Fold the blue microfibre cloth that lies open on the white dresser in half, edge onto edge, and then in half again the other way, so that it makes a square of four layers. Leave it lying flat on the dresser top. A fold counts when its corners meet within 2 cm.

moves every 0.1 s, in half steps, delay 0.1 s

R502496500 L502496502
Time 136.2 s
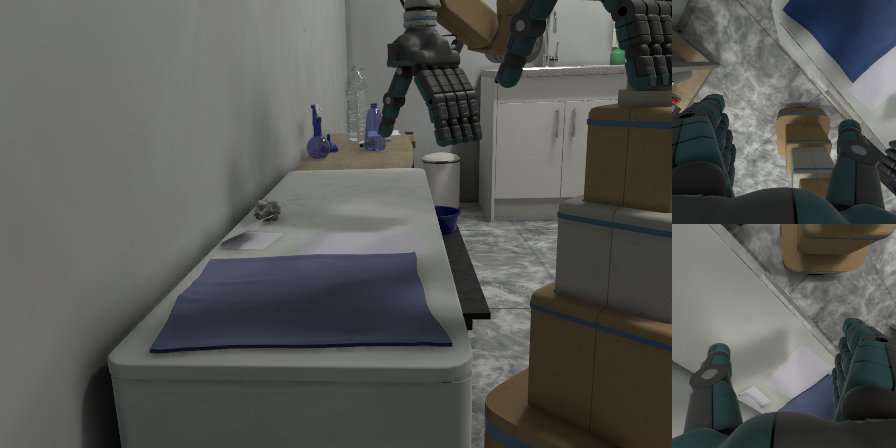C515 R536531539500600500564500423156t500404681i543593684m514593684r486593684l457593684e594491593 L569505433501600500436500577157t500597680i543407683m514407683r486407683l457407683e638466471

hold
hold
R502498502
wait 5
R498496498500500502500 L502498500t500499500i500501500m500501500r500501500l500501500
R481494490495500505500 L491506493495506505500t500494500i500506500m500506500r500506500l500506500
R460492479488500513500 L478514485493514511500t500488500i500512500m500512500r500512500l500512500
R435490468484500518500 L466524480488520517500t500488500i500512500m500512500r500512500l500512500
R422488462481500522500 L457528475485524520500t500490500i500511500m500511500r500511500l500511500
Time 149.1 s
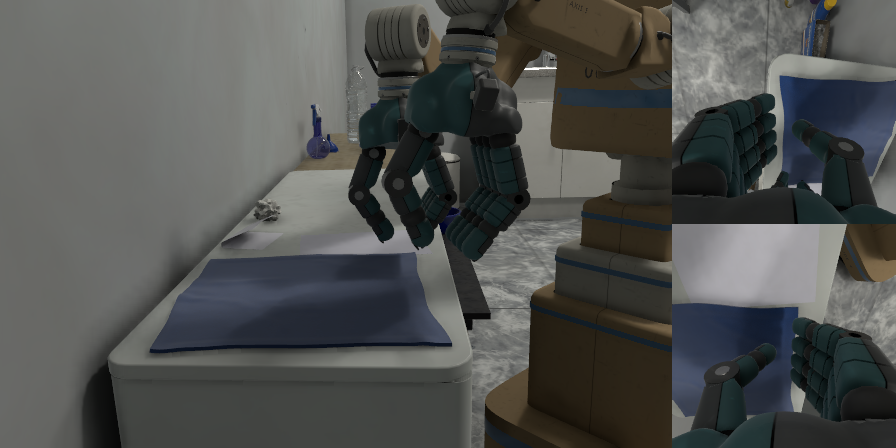C515 R519557465499600495600500496022t500475680i543522683m514522683r486522683l457522683e560520535 L527547416487599492401487497023t500526681i543477683m514477683r486477683l457477683e609498458

hold
hold
R502504502
R502522500504500498500
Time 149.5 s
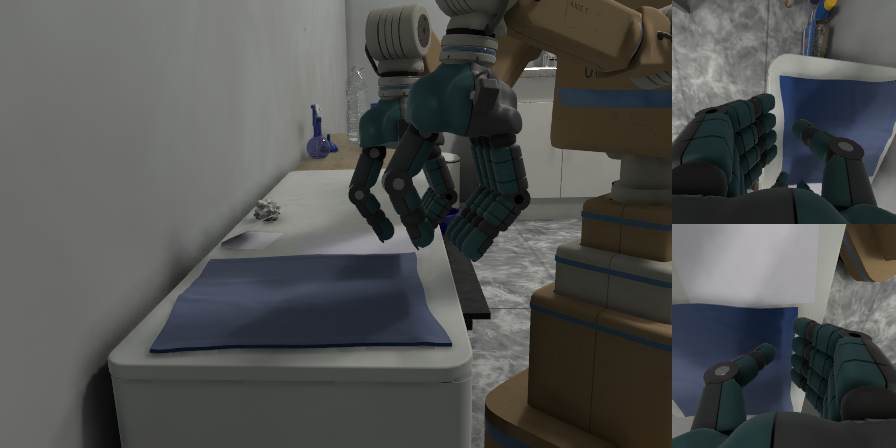C515 R519557464499600495600500496022t500474680i543522683m514522683r486522683l457522683e560520535 L527547416487599492401487497023t500526681i543477683m514477683r486477683l457477683e609498458

R502536500506502499500
R500536500506502499500
R500528500504500500500
R502520502
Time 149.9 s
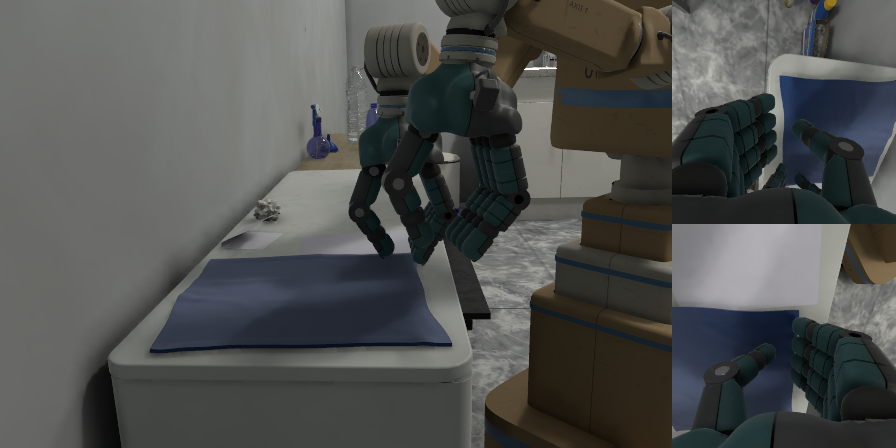C515 R519564464501600499600499495022t500474680i543522683m514522683r486522683l457522683e560519534 L527547416487599492401487497023t500526681i543477683m514477683r486477683l457477683e609498458

R503514504
R503510504
Ri500501500m500501500
R503506504
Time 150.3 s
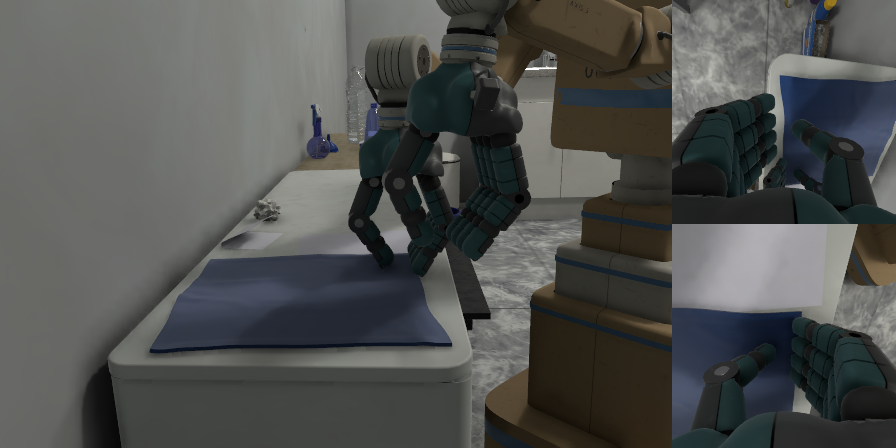C515 R519567464500600500600500496022t500475680i543522683m514522683r486522683l457522683e561519534 L528547416487599492401487497023t500526681i543477683m514477683r486477683l457477683e609498458

hold
hold
R503504504
Rt500499501
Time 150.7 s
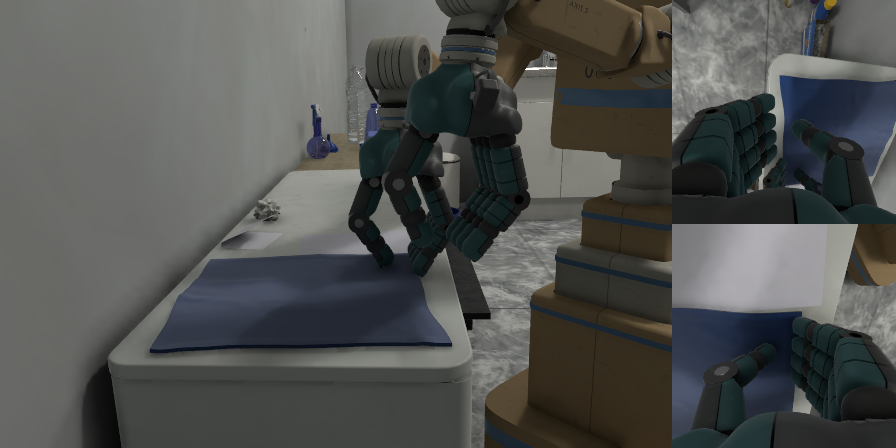C515 R519567464499600500600501496022t500475680i543522683m514522683r486522683l457522683e561519534 L527547416487599493401487497023t500526681i543477683m514477683r486477683l457477683e609498458

hold
hold
R502504504t500504500i500496500m500496500r500495500l500495500
R500504504
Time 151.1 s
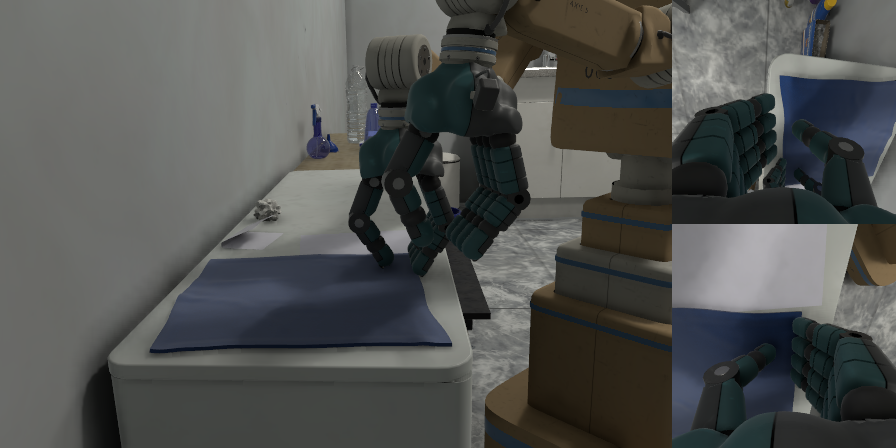C515 R519567464499600500600501496022t500474680i543522683m514522683r486522683l457522683e561519534 L527547416487599492401487497023t500526681i543477683m514477683r486477683l457477683e609498458

R497504506t500504500i500495500m500495500
R497502506t500504500i500495500m500495500r500495500l500495500
R497504506t500504500
R495504505i500495500m500495500r500495500l500495500
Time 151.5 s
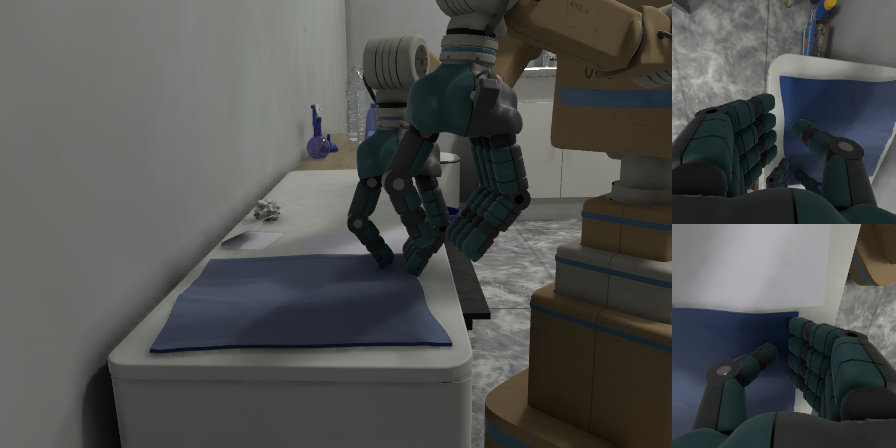C515 R518567464500600500600500496013t500478680i543517683m514517683r486517683l457517683e560518534 L527547416487599492401487497023t500526681i543477683m514477683r486477683l457477683e609498458

R495504505500500498500t500503500i500495500m500495500r500495500l500495500
R495504505t500503501
Rt500503501i500495500m500495500r500495500l500495500
Rt500503501i500495500m500495500r500495500l500495500
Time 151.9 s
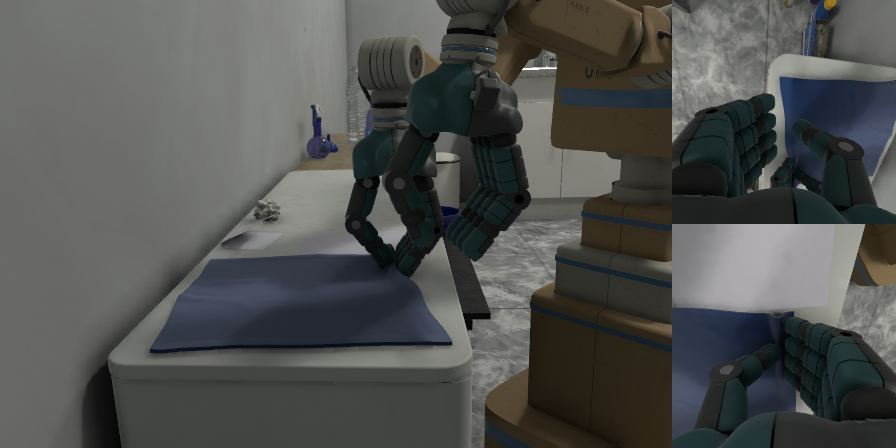C515 R516567464500600500600500496004t500482679i543512683m514512683r486512683l457512683e559517534 L527547416487599492401487497023t500526681i543477683m514477683r486477683l457477683e609498458

R499504506t500504501i500495500m500501500r500495500l500495500
Rt500504500i500495500m500502500r500495500l500495500
Rt500505500i500495500r500495500l500495500
Rt500508496i500496498m500496498r500496498l500496498
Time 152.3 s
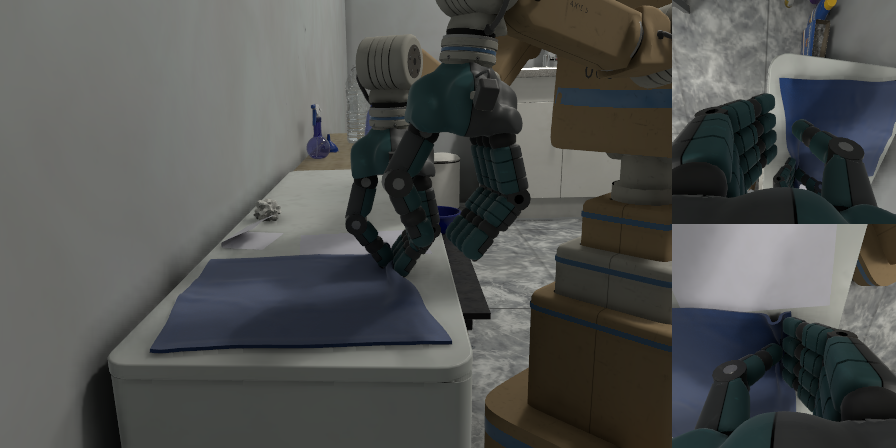C515 R516567464500600500600500496000t500485680i543509684m514509684r486509684l457509684e559516534 L527547416487599492401487497023t500526681i543477683m514477683r486477683l457477683e609498458

Rt500518491i500491496m500491496r500491496l500491496
Rt500526486i500487494m500487494r500487494l500487494
hold
hold
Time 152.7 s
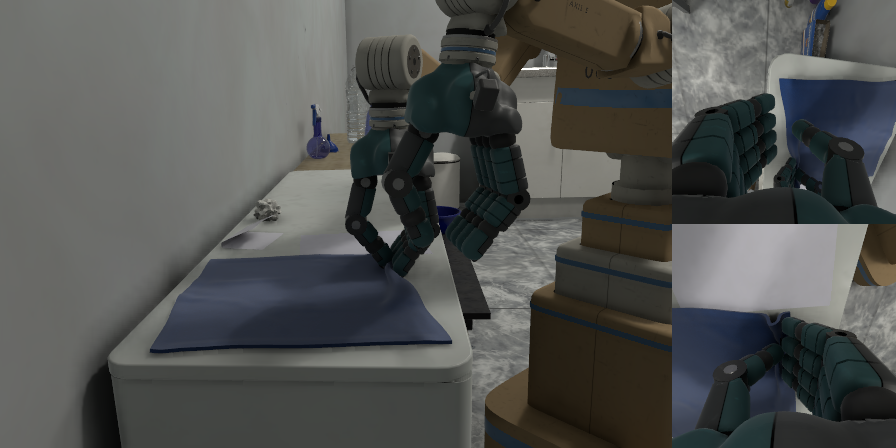C515 R516567464500600500600500496000t500486680i543507683m514507683r486507683l457507683e559516534 L527547416487599492401487497023t500526681i543477683m514477683r486477683l457477683e609498458

hold
R505498509495500495500
R506490515487498490500
R505482525479498487500
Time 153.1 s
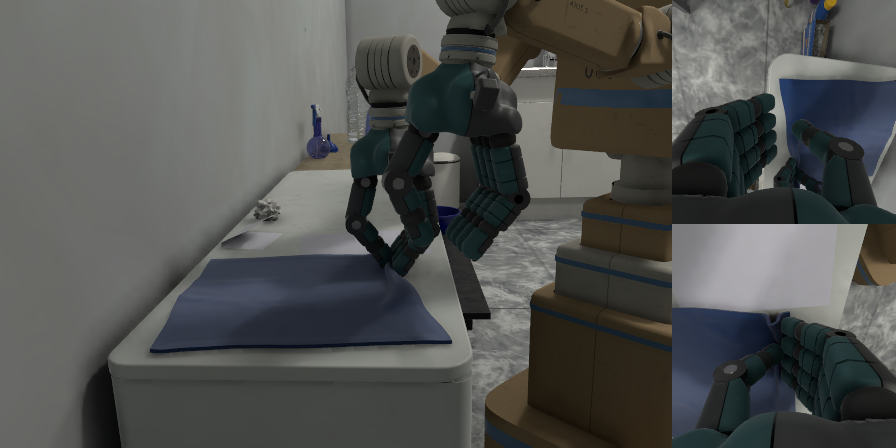C515 R516567464501600499600499496000t500486680i543507683m514507683r486507683l457507683e558517535 L527547416487599493401487497023t500526681i543477683m514477683r486477683l457477683e609498458

R506474531476496485500
R508476531472496482500
R509482527470496480500
R507488527472494481500
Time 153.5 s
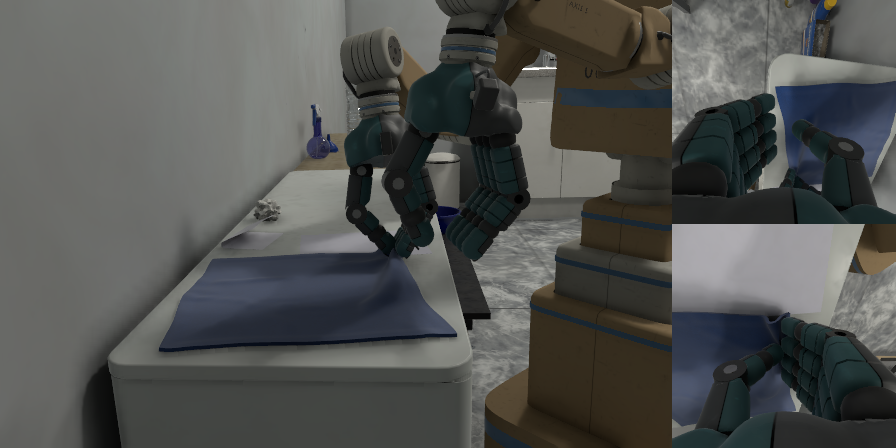C515 R517563469511598482599489499000t500486680i543507683m514507683r486507683l457507683e555527545 L527547416487599493401487497023t500526681i543477683m514477683r486477683l457477683e609498458

R507486527472494481500
R507486527472496482500
R507488527476496485500
R506490521481496488500
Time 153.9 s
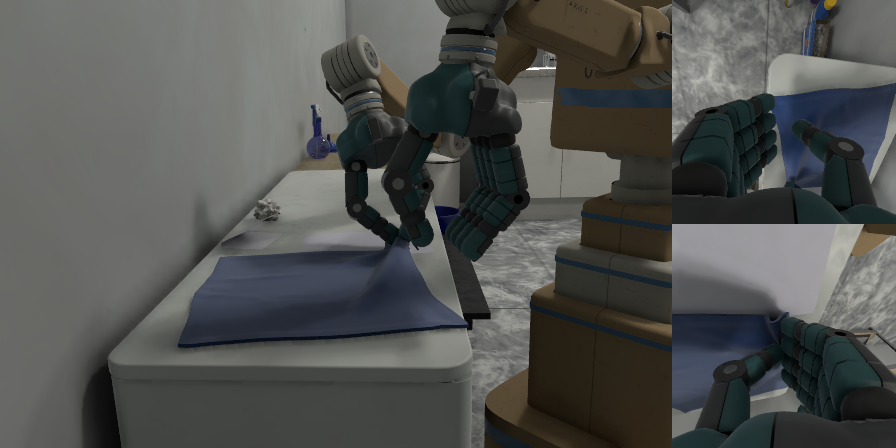C515 R519560473524590463597477507000t500486680i543507683m514507683r486507683l457507683e551534558 L527547416487599493401487497023t500526681i543477683m514477683r486477683l457477683e609498458

R506492515485498490500
hold
hold
R502494500
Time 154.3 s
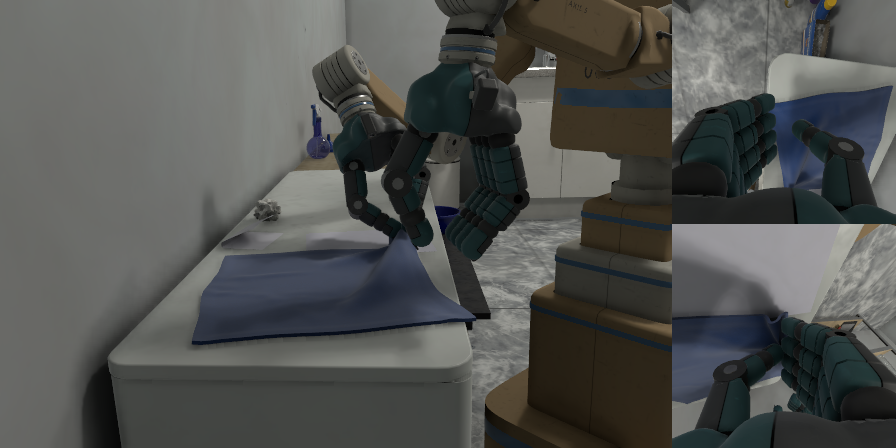C515 R520559477530583454595471511000t500486680i543507683m514507683r486507683l457507683e549537566 L527547416487599492401487497023t500526681i543477683m514477683r486477683l457477683e609498458

hold
hold
hold
hold
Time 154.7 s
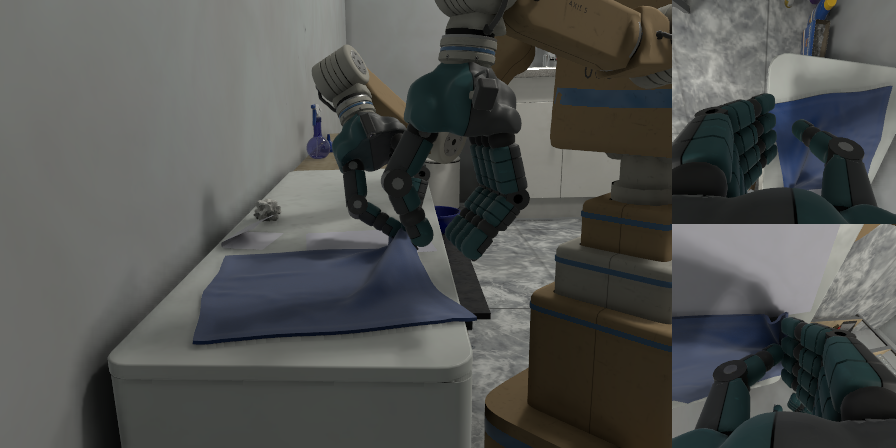C515 R520559477531583454595471511000t500486680i543507683m514507683r486507683l457507683e549537566 L527547416487599492401487497023t500526681i543477683m514477683r486477683l457477683e609498458

R504496498
hold
hold
hold
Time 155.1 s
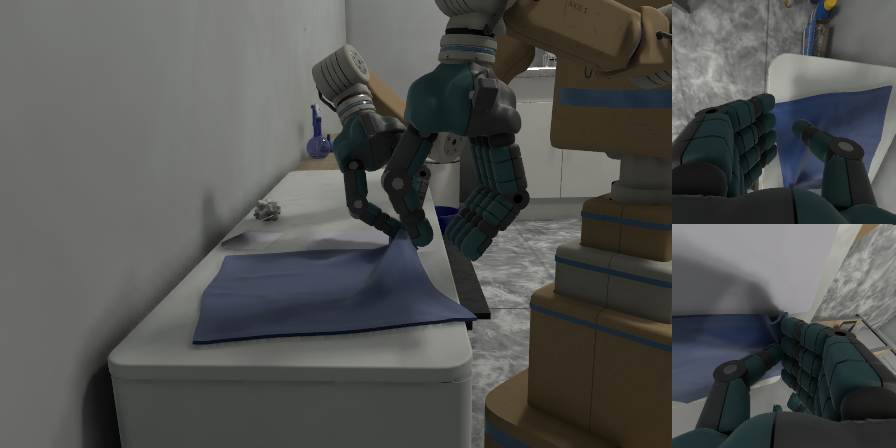C515 R520559476531583454595471511000t500486680i543507683m514507683r486507683l457507683e549537566 L527547416487599492401487497023t500526681i543477683m514477683r486477683l457477683e609498458

hold
hold
hold
hold
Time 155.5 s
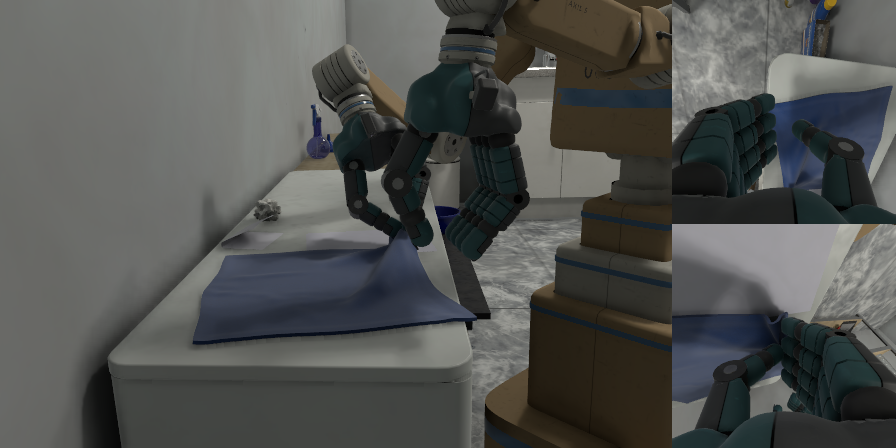C515 R520559476531583454595471511000t500486680i543507683m514507683r486507683l457507683e549537566 L527547416487599492401487497023t500526681i543477683m514477683r486477683l457477683e609498458

R502494500 L505494505
Re491502491 Le492490497
Re485510490 L504494502e491500495
Re483518490 Le489508493
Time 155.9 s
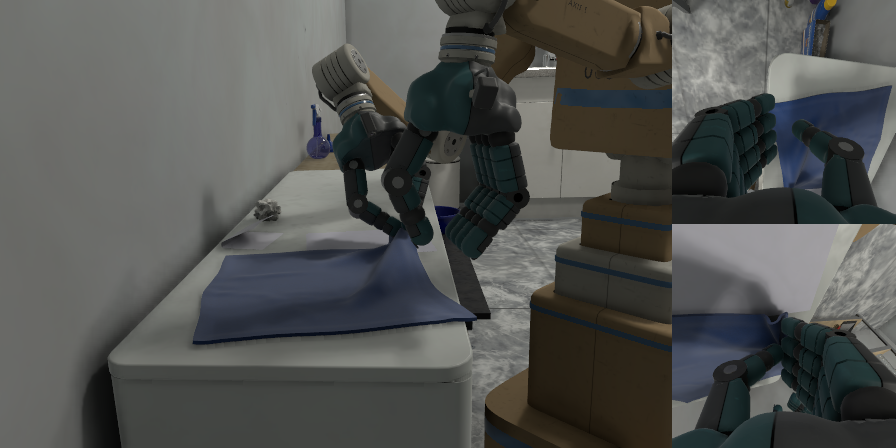C515 R520559476530583454595471511000t500486680i543507683m514507683r486507683l457507683e548539565 L527547416487599492401487497023t500526681i543477683m514477683r486477683l457477683e609500458

R502494500e481518490 Le489508493
Re479520489 Le489512493
Re479520487 Le487514490
Re477522487 Le487514490
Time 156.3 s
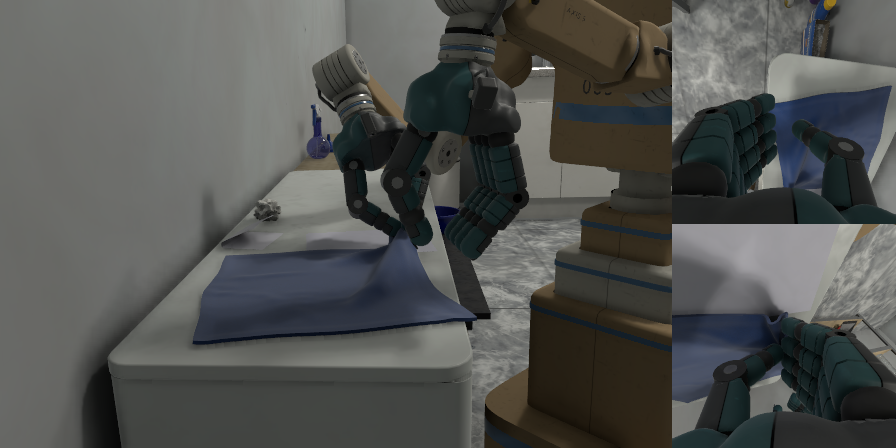C515 R520559476530583454595471511000t500486680i543507683m514507683r486507683l457507683e546543564 L527547416487599492401486497023t500526681i543477683m514477683r486477683l457477683e608505456

Re477520487 L504496500e487512490
Re481518488 Le487510492
R502496500e483514490 L504498502e489506495
R502498500e487510490 L504498502e491502495
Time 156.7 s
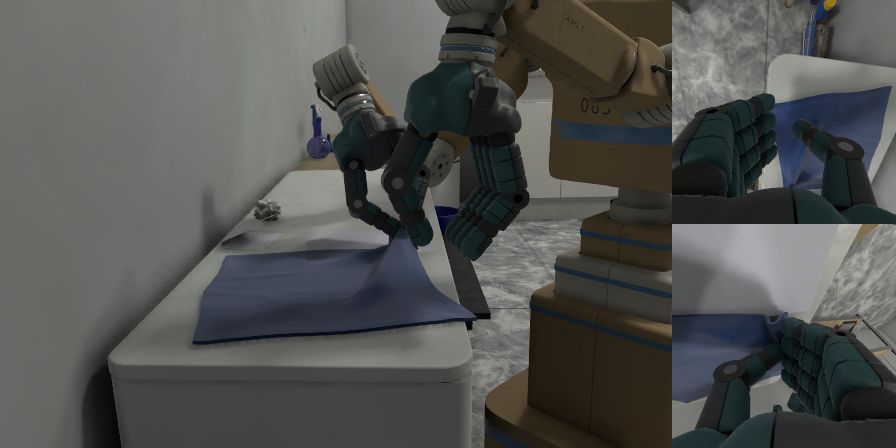C515 R520559476530583454595471511000t500486680i543507683m514507683r486507683l457507683e542548563 L527547416487599492401487497023t500526681i543477683m514477683r486477683l457477683e607511454

Re491506491 Le492498497
hold
hold
hold
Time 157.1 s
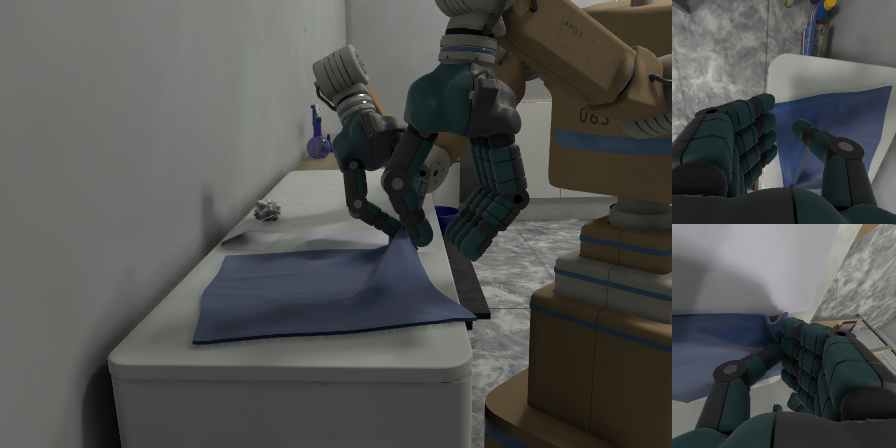C515 R520559476530583454595471511000t500486680i543507683m514507683r486507683l457507683e540551562 L527547416487599492401487497023t500526681i543477683m514477683r486477683l457477683e606514453

hold
hold
hold
hold
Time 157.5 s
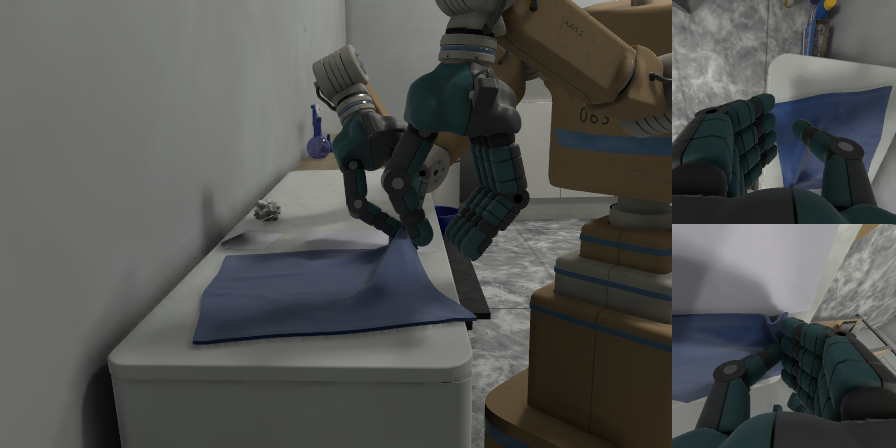C515 R520559476531583454595471511000t500486679i543507683m514507683r486507683l457507683e540551562 L527547416487599492401487497023t500526681i543477683m514477683r486477683l457477683e606514453

L503506512502498498500
L501516522504494497500
L498526532505490495500
L500532536507488493500
